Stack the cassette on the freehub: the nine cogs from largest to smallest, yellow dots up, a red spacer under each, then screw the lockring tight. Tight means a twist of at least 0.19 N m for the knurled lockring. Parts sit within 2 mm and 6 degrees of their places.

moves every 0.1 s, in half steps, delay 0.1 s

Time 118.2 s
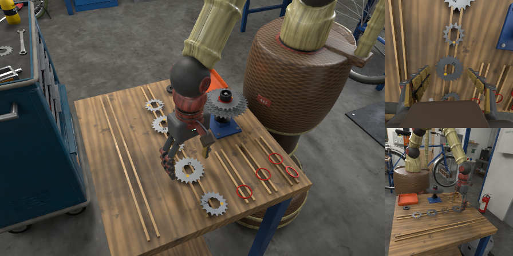C545 R500658372500600501583500555100e549514430

R500496503
hold
R500500503
R501510501
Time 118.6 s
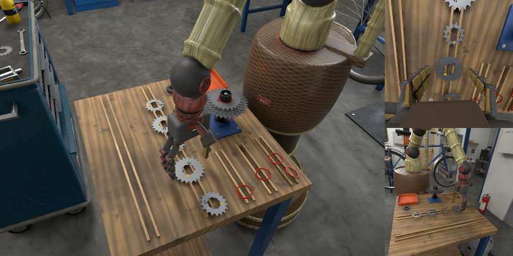C545 R500658372500600501583500556100e549514429

R501518501
R501520501
R500518503499500501481
R500510503
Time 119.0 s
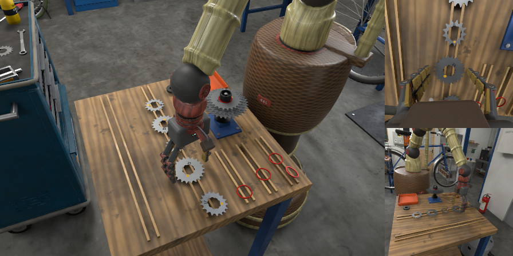C545 R500662372500600501583500556100e548516428

R500504503
R500498503499500499500
R500498503
hold
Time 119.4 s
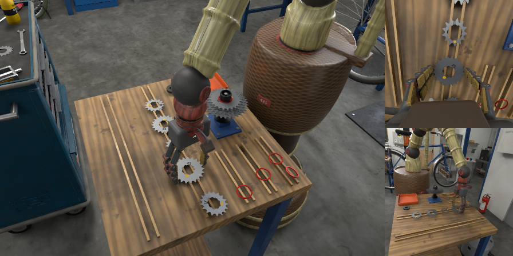C545 R500663372500600500583500556088e548517428

hold
R501496501500500500493
R501496501500500500504
R500496503
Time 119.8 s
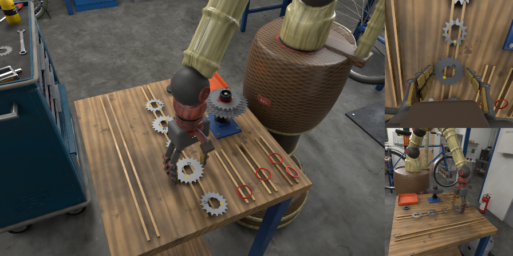C545 R500663371500600501583500556088e547517428

hold
hold
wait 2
R501486501
R500470503500498500500
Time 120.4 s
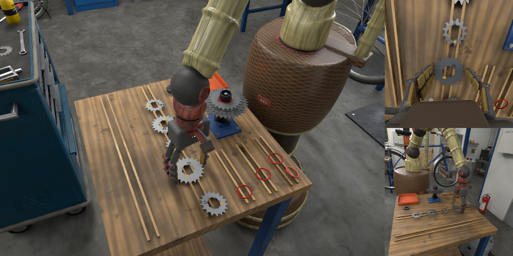C545 R500663372500600501583500556088e547517428

R503442506500486500500
R506422511500470500500
R513406524500446500500
R522404541501426499500
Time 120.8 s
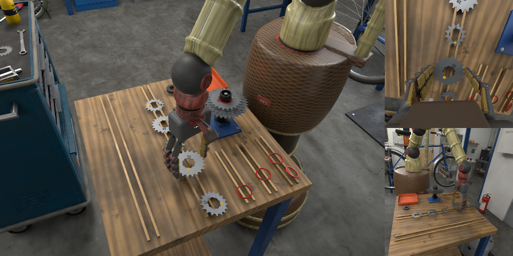C545 R501654372499600500577501564088e551511431

R529414553501412499500
R535430562501408499500
R536448569501406499500
R538458573501404499500
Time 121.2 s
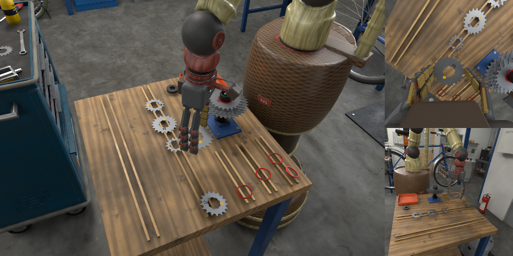C545 R506637381499600499529501596088e559498443

R542468577503404500500
R545474580503406500500
R548482586501408499500
R548486586501410499500
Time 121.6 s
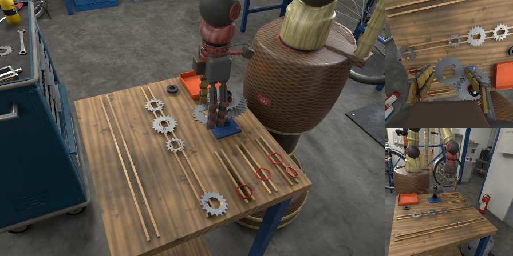C545 R515630396499600499463500593088e568489455

R546494582501420499500
R540498573503436500500
R533506560503454500500
R525510546501468499500
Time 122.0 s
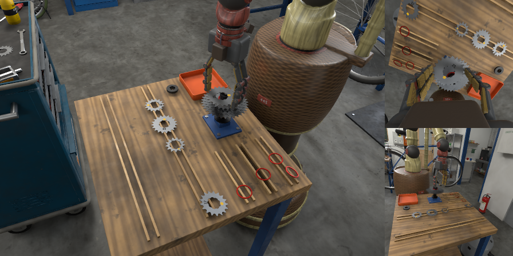C545 R524629412499600499419500559088e576484465

R514512531501480499500
R506508517500488500500
R503504508
hold
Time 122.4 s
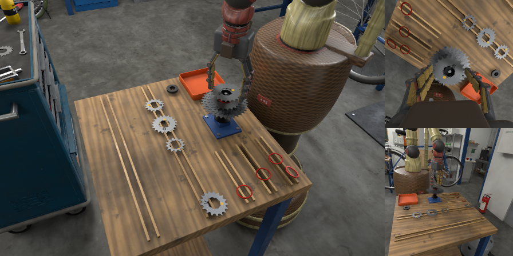C545 R528631419500600499410500544088e577483468

hold
hold
hold
R499496504
R497498506
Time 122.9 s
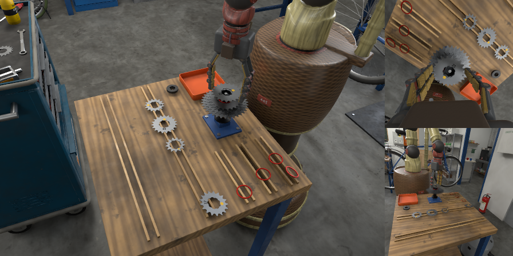C545 R528632419500600499410500544088e577483468

R497500506
R499506504500498500500
R500508503
R503508503
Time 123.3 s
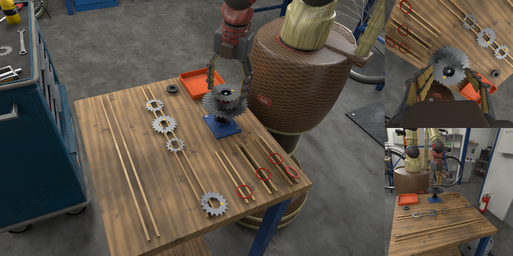C545 R528632419500600499410500543088e577484468

R500506503
R500508503
R500508503
R501506501
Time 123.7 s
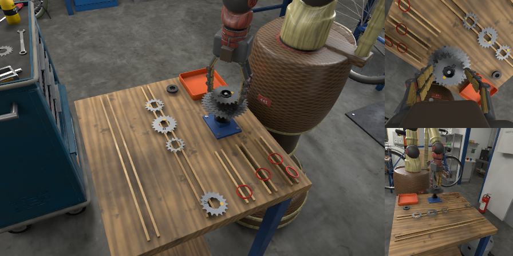C545 R528635419500600499410500543088e576484467

R501506501
R501506501
R501508501
R501506501
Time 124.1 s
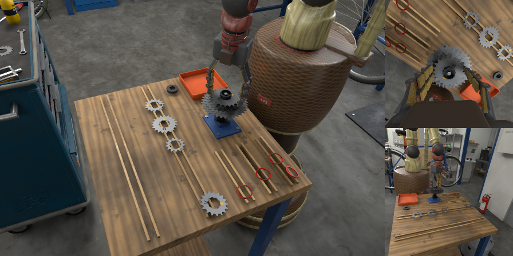C545 R528637419500600500410500543088e575485466

hold
hold
R501500501500500500514
R501500501500500500508
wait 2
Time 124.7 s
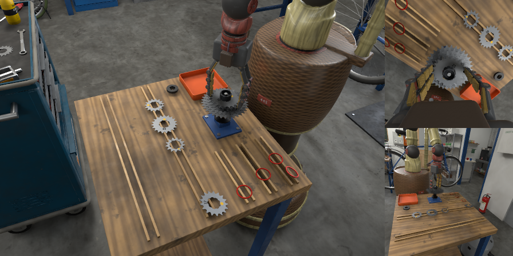C545 R528638419499600500410500543088e574486465

hold
hold
R501494504
R501484504
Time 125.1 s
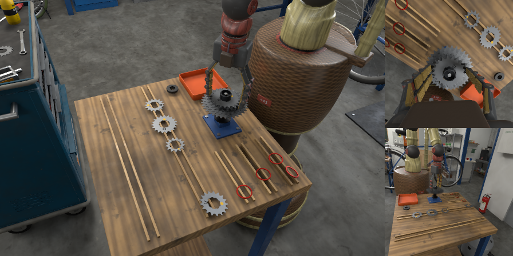C545 R528638419500600500410500543096e574486465

R501468501
R508444491500494500500
R522430477500486500460
R548444454500474500460
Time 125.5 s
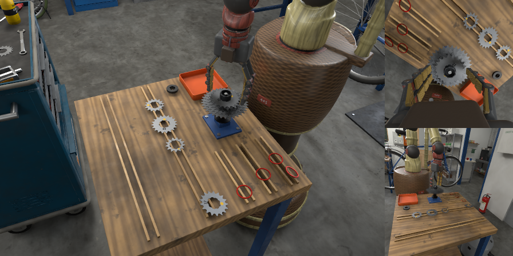C545 R528632419499600500409500542096e577484468

R570472434499466499460
R581502423500458497500
R580520419499454499500
R578536423499450499462
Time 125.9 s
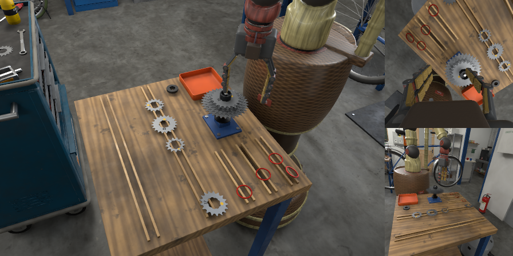C545 R541625407499600500402499521091e584482467

R576548428499450499500
R569562436497450497500
R562570440497454497500
R549576453497460497500
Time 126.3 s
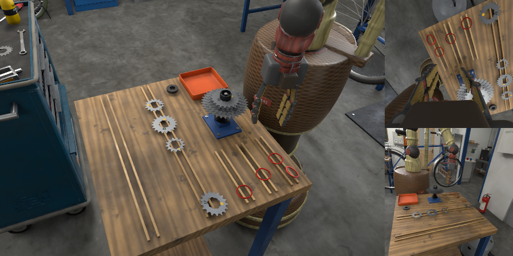C545 R556635391499600500401499487057e584486454

R538574467499468499500
R522566483499478499500
R513554490497484497500
R504538499496490499500
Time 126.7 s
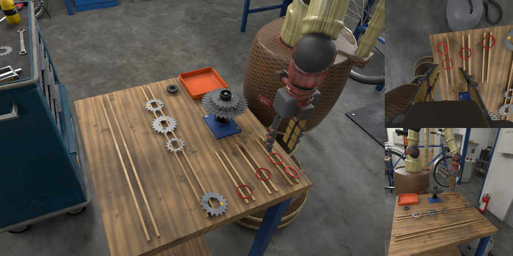C545 R564650383500600501407500464053e583495440

R501522501497494500500
R501508504
hold
hold
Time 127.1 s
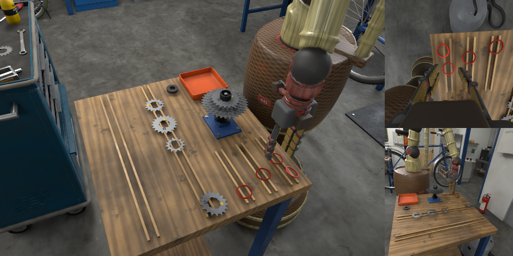C545 R564656383500600499409500459053e582498437

hold
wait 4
R500508506
R500518508
R500524508
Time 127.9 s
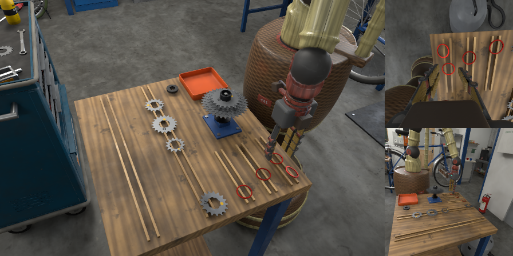C545 R564657383500600499409500459053e582498436

R499518504500500500481
R500514503
R500508503
hold
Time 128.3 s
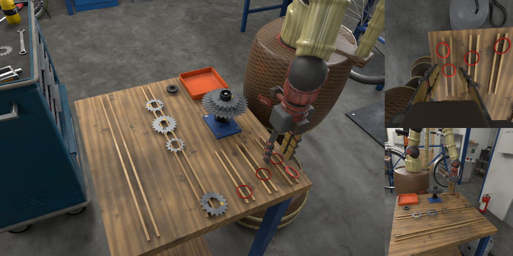C545 R564661383500600500409500459053e581501434

hold
hold
hold
hold
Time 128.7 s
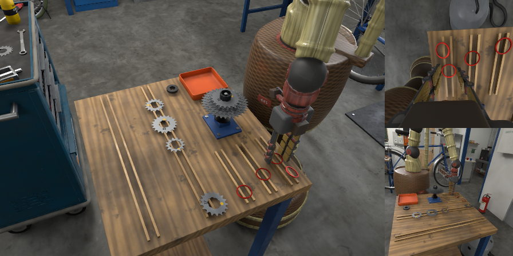C545 R564662383500600500409500459041e581501433

R500496503500500500493
R500496503500500500504
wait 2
R500486503
R500470503
R493444507
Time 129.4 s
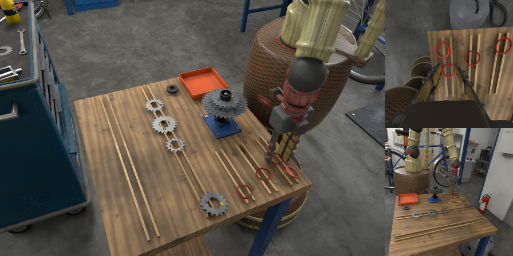C545 R564661383500600500409500459040e581501434

R485424519
R468410533
R455410549500500500500
R444418560
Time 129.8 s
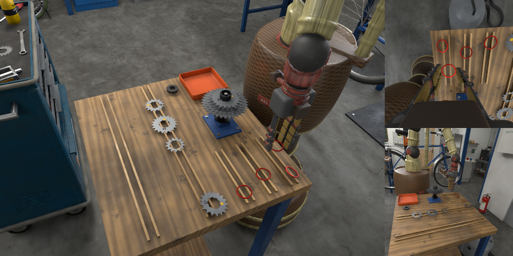C545 R561648386500600499409500459040e583493444

R438426566
R434436570
R431444570
R429454573
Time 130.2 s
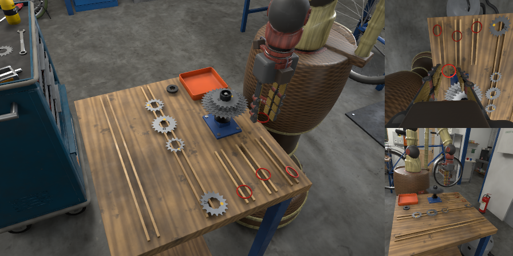C545 R549633399501600498409500459040e583484460

R429462576
R431476570
R441492563
R454510547
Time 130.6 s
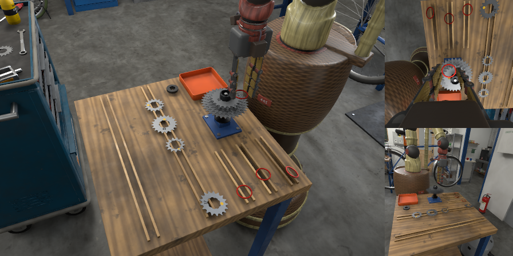C545 R535625413501600498409500459040e582481470

R468520533
R483522520
R494516511
R500508506
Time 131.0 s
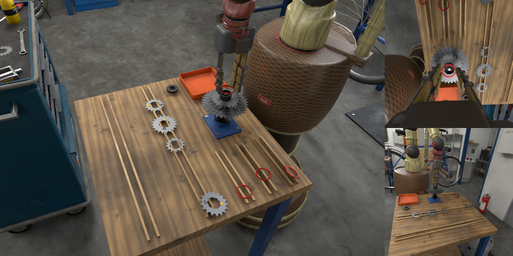C545 R528629420501600499409500459040e579482470

hold
hold
hold
hold
R497498500
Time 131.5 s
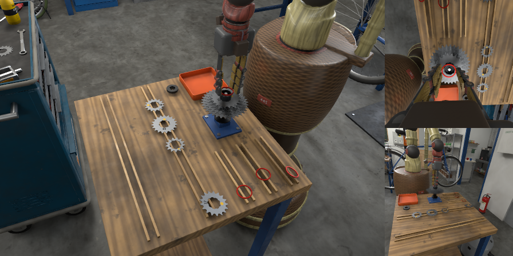C545 R528630420500600499409500459040e578483469

R499500499
R500502500
R500506503
R500508503
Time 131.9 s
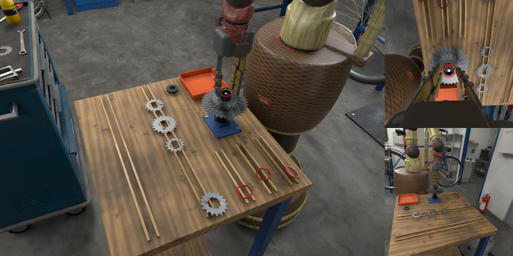C545 R528631420500600499409500459040e578483469

R500508503
R500508503
R500508503
R500508503
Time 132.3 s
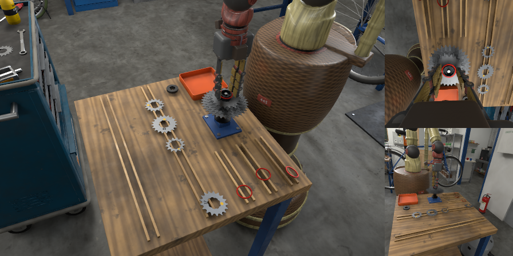C545 R528633420500600499409500459040e577484468

R500508503
R500508503
R500506503
hold
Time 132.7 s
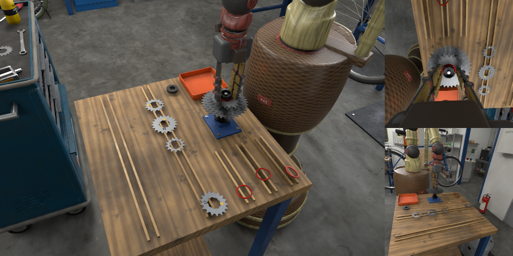C545 R528635420500600499409500459040e575485467

hold
R500498503
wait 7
R500498503500500500514
R500498503500500500509
hold
hold
hold
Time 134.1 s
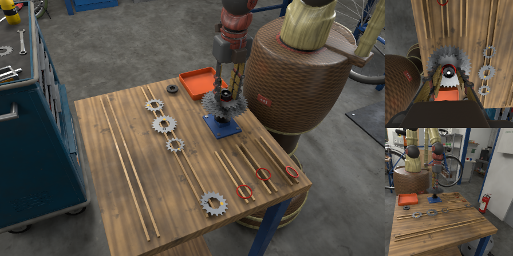C545 R528635420500600499409500459041e575485466

hold
hold
hold
R500494503500500500540
R501486501500500500540
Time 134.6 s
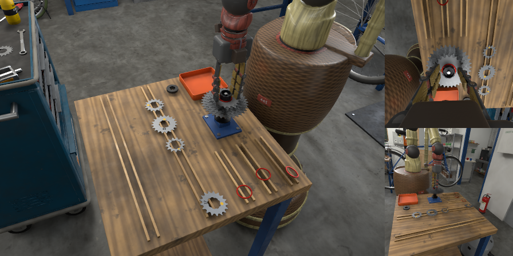C545 R528635420500600499409500459050e575485466

R499472501500500500540
R487448502500500500540
R467436502500500500540
R434450499499500499535
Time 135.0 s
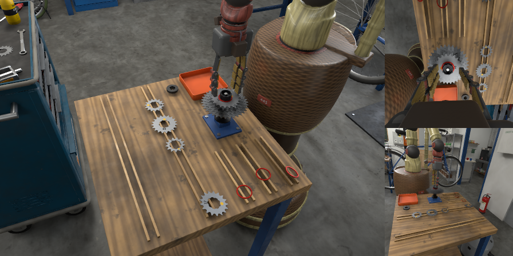C545 R526628420500600500409500459061e578483469

R405482497
R390514496500500500500
R391534494
R401548495
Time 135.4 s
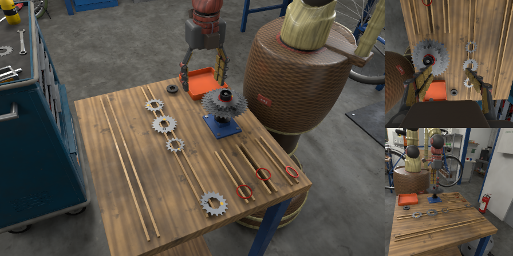C545 R507626418501600499409501459093e570485467

R409558498
R419570499
R429578498
R446578498
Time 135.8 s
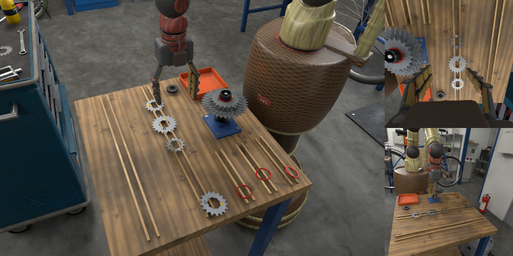C545 R489639417502600499409501459093e553494460

R462574499
R479562499
R492550500
R499534501
